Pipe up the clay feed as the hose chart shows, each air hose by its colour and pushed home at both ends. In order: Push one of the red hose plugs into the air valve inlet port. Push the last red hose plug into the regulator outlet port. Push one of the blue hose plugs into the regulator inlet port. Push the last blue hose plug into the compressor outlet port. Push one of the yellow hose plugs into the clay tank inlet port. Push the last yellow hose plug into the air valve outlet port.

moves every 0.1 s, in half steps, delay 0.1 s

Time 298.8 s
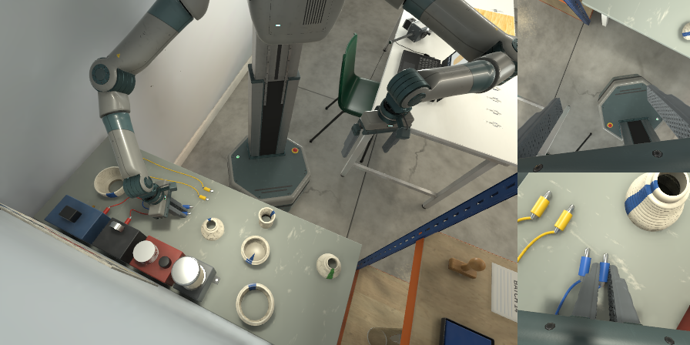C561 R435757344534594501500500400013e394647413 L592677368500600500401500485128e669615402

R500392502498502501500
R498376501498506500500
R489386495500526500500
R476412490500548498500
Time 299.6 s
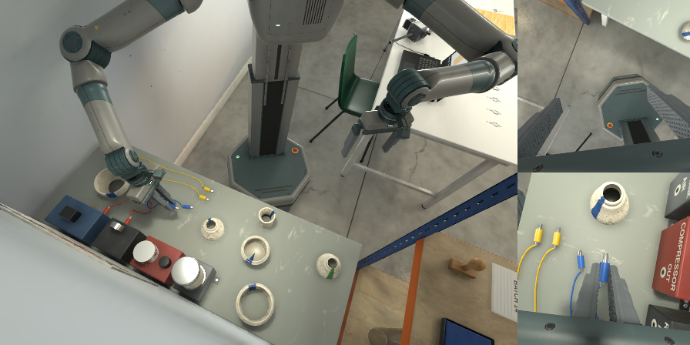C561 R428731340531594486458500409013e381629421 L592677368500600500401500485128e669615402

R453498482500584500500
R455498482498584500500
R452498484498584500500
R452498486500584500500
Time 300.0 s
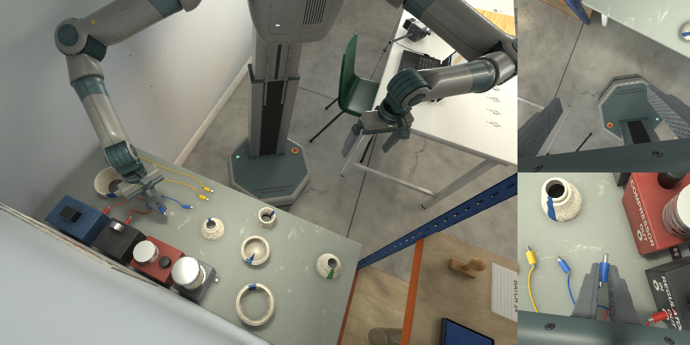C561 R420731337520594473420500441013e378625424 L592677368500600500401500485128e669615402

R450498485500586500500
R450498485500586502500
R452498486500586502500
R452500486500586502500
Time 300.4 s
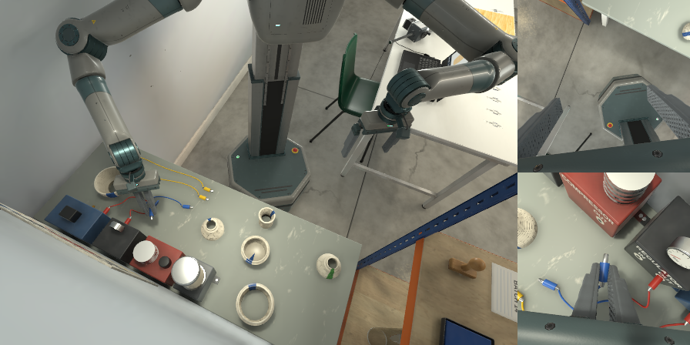C561 R411731334504594466401500487013e378626425 L592677368500600500401500485128e669615402

R452508488500584500500
R454522486500576500500
R464544487500552502500
R481566487500526502500
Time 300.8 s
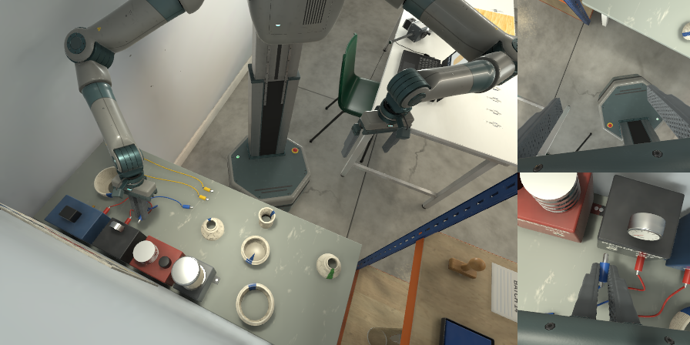C561 R402734331488594469406500535013e381632424 L592677368500600500401500485128e669615402

R492574492
R499566496
R500542500
R501518502
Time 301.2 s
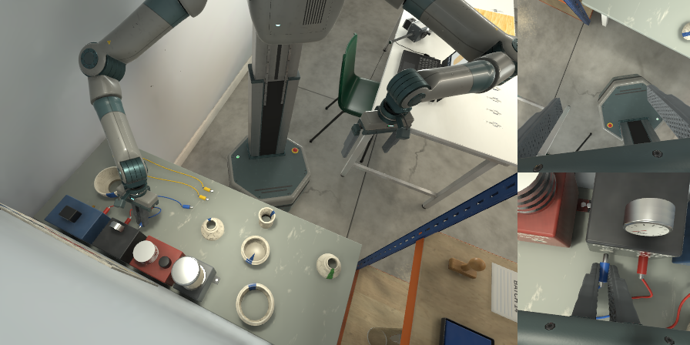C561 R400746329486594470409499541013e386642422 L592677368500600500401500485128e669615402

hold
hold
hold
R499496498500502498500
R496494493
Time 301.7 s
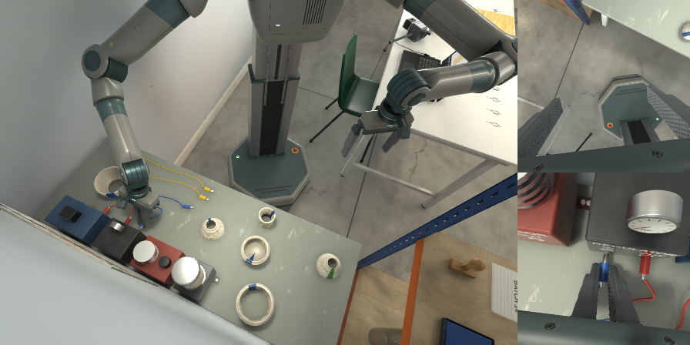C561 R401748329486594469409499541013e387643422 L592677368500600500401500485128e669615402

R495494488
R495496486
R493496486
R492496482500500500500
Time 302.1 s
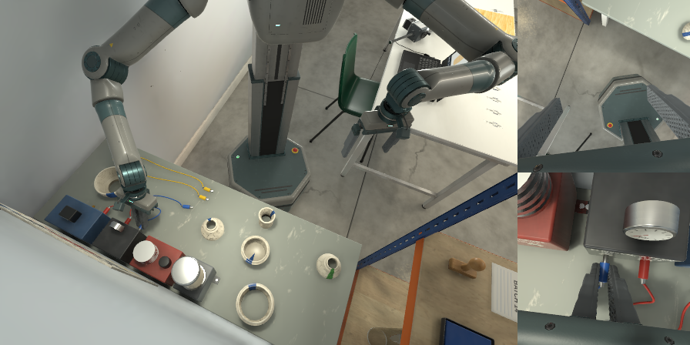C561 R400747328486594470409500542013e388644420 L592677368500600500401500485128e669615402

R489496477
R488496474
hold
hold
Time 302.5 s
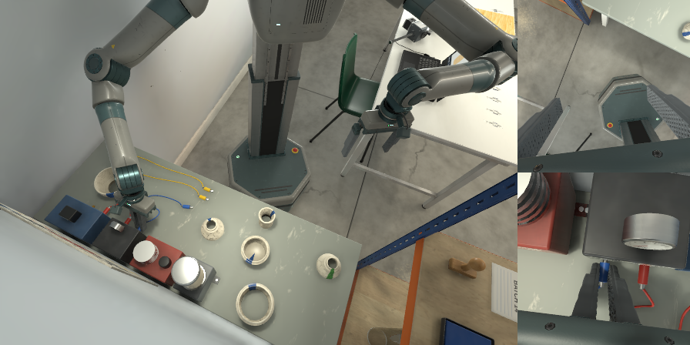C561 R399747326487595472409500542013e389644418 L592677368500600500401500485128e669615402

hold
R495494488
hold
R494494490
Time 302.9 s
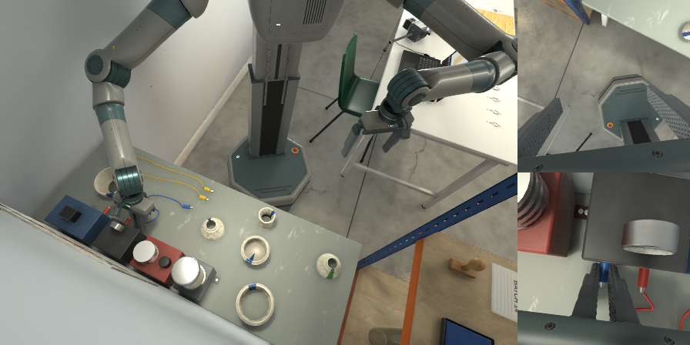C561 R398748325487595472409500542013e390645418 L592677368500600500401500485128e669615402

R499494498
R501494504
R502494507
hold
hold
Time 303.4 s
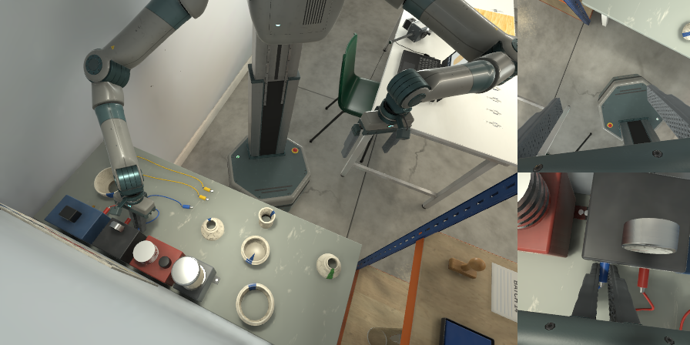C561 R398748325487595471409500542013e389644419 L592678368500600500401500485128e669615402

hold
R503492503500500500521
R501492502
hold
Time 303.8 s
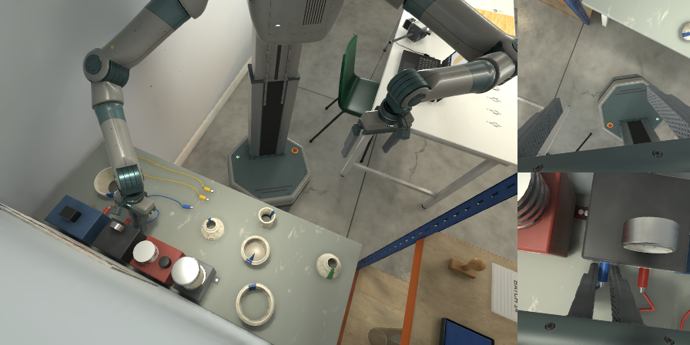C561 R398747325487595470409500542033e389644419 L592677368500600500401500485128e669614403

R501494502
R505466505
R509434513500496500497
R519412523500482502500e461438517
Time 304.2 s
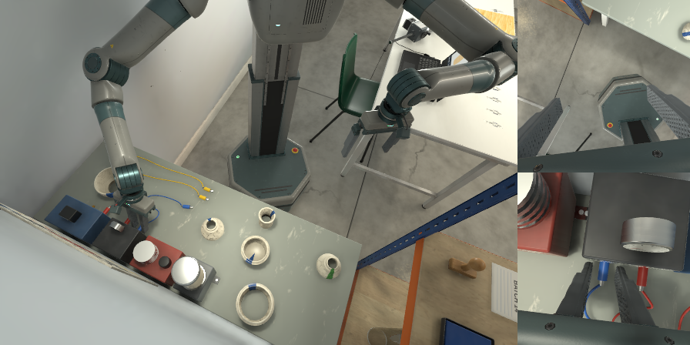C561 R399746325487595471409500542034e388643419 L592677368500600500401500485128e669615402

R533414533500464500500e456426520
R547442536500442500500
R557474537500426500500
R561496536500416498500
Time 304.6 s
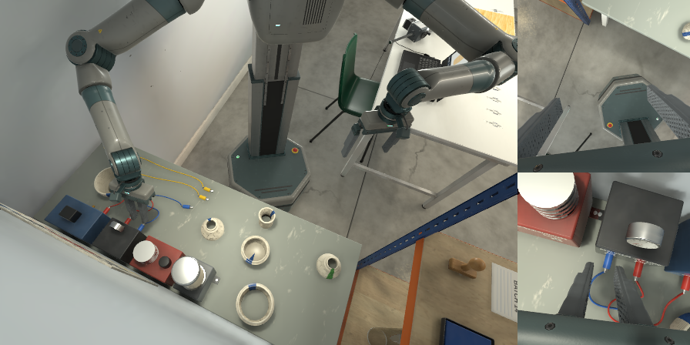C561 R403732330491594468403500525031e381632423 L592677368500600500401500485128e669615402

R563504536500414498500
R561504538499414498500
R564504541498414500500
R562502542498414500500
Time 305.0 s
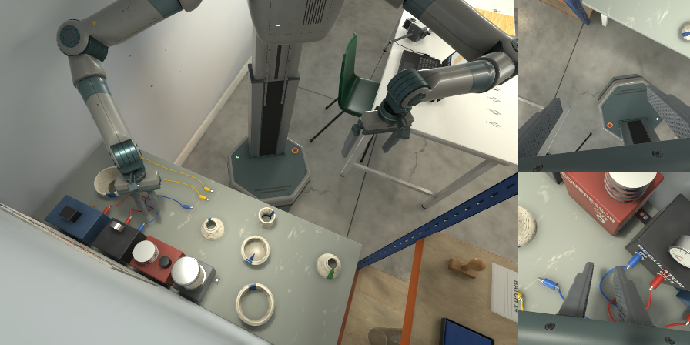C561 R414732336508594468403500475031e378626425 L592677368500600500401500485128e669615402

R562502542500414500500
R562504542500414498500
R562504542500414498500
R559504544500414498500
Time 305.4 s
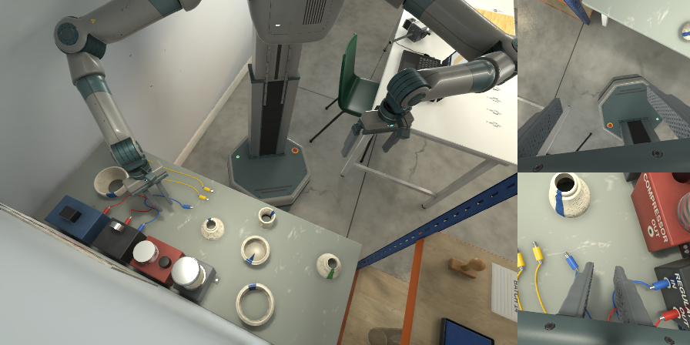C561 R424733343523594476428500430031e378625425 L592677368500600500401500485128e669615402

R557504545499416498500
R548502539498428500500
R537500532498442500500
R524498518500464500500
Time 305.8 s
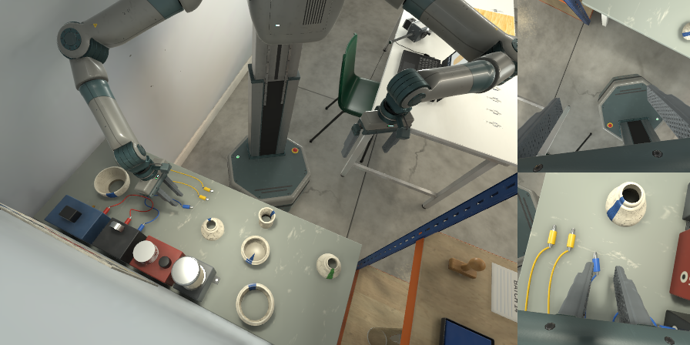C561 R433735350533594490470500405031e379628423 L592677368500600500401500485128e669615402

R512498509
hold
R501498502
hold
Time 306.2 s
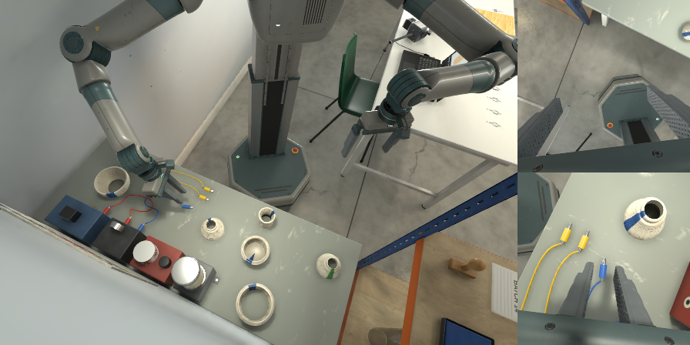C561 R436735352534594495485500401031e380629422 L592677368500600500401500485128e669615402

R501502502
R500520502
R500544500500498500500
R500568500500496500500
R500582498
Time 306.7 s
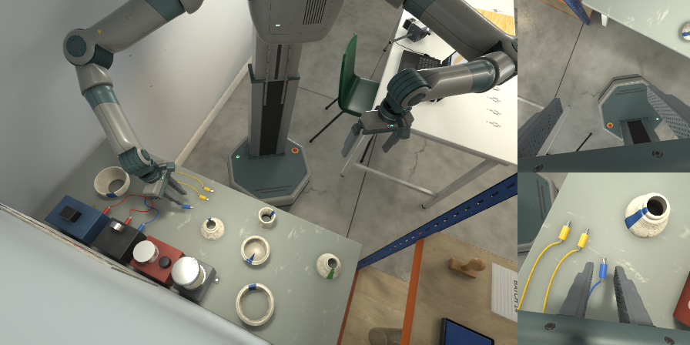C561 R436739352534594495486500401031e381631421 L592677368500600500401500485128e669615402

R500576500500496502500
R500562500
R500548502
R501540502
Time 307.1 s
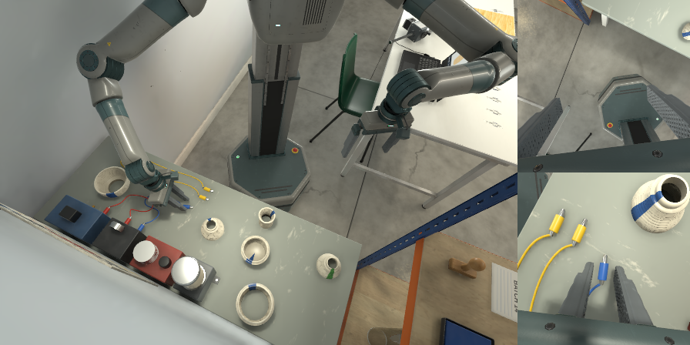C561 R436752351534594496488500401031e386640420 L592677368500600500401500485128e669615402

R501526502
R501512502
hold
hold
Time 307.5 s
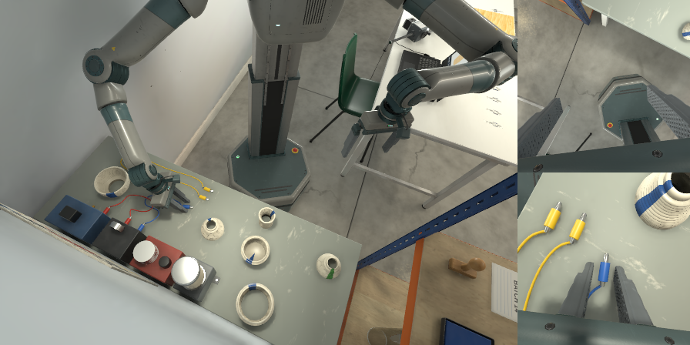C561 R436757351534594496488500401031e389644419 L592677368500600500401500485128e669615402

hold
R501496502500500500469
hold
hold
hold
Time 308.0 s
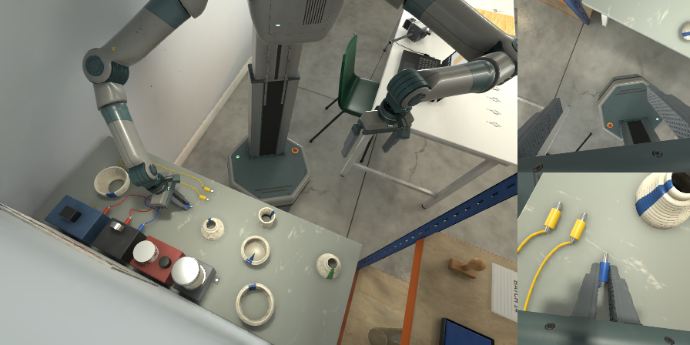C561 R436757351534594496488500401013e389644419 L592677368500600500401500485128e669615402

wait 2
R502466500
R502434500e477456500
R500396500
R500382500500504500500
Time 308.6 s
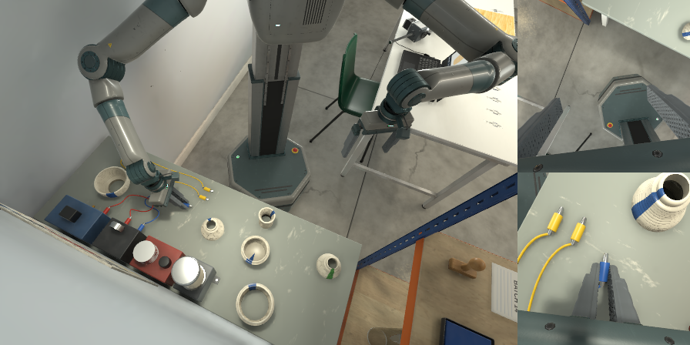C561 R436751351534594496488500401013e387641419 L592677368500600500401500485128e669615402

R499386489500522500500
R496406476500544500500
R492442465500562498500
R490472456499574498500
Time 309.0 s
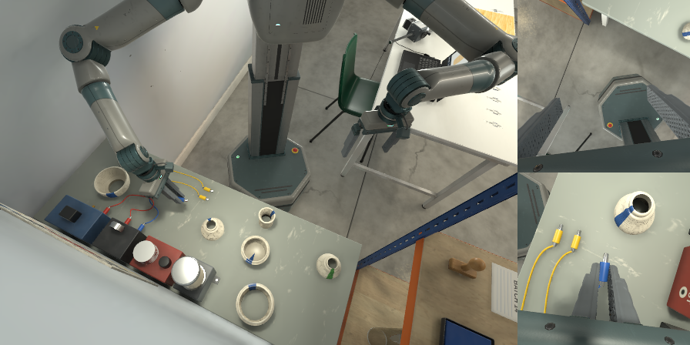C561 R435733348532594490472500404013e380629421 L592677368500600500401500485128e669614402

R489492452498580500500
R489498452500582500500
R487500453500582500500
R485498453500582500500
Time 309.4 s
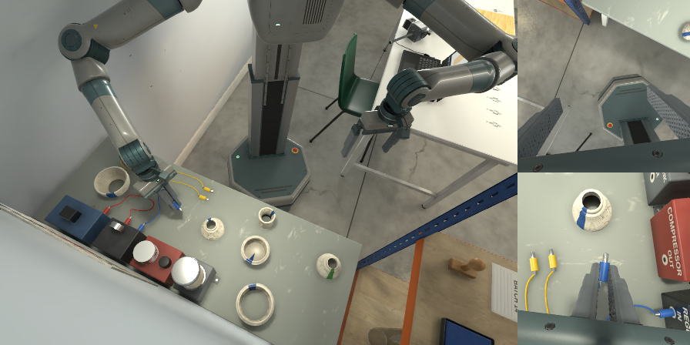C561 R433731340525594477432500427013e380628422 L592677368500600500401500485128e669614402

R485498455498582501500
R486498457498582501500
R484498457498582501500
R484498457500582500500
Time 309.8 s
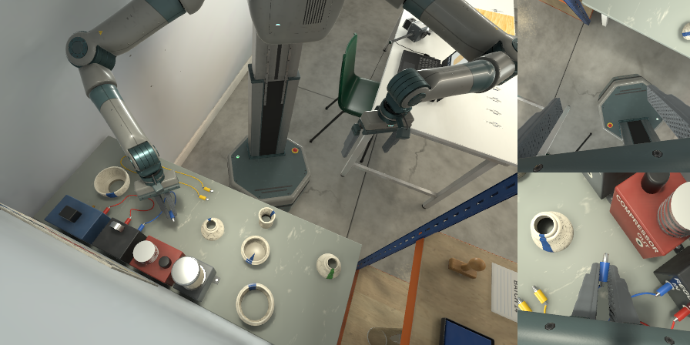C561 R430731332510594468405499468013e382633421 L592677368500600500401500485128e669614402

R484498459500582500500
R484500459500580500500e544552466
R483512461500576502500e549554461
R485526463500568502500
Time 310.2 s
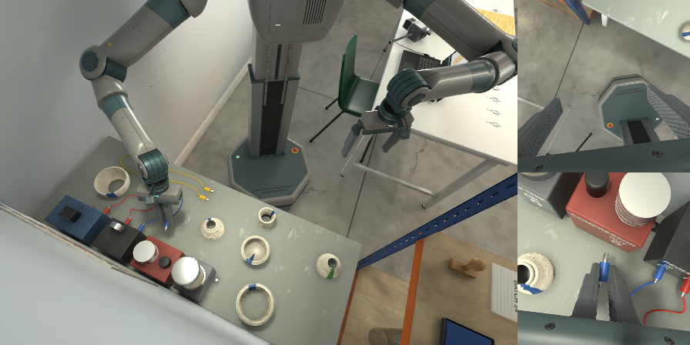C561 R427732324495594467401500516013e388641417 L592677368500600500401500485128e669614402

R487548470500548502500
R490564481
R494570490
R499564498
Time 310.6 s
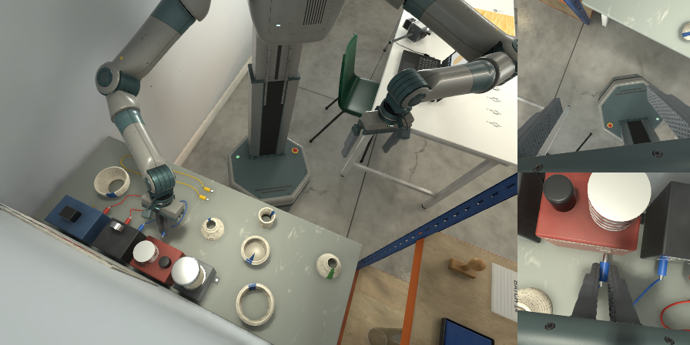C561 R425741319485594470409499541013e396650412 L592677368500600500401500485128e669615402

R502542500
R501518502
hold
hold
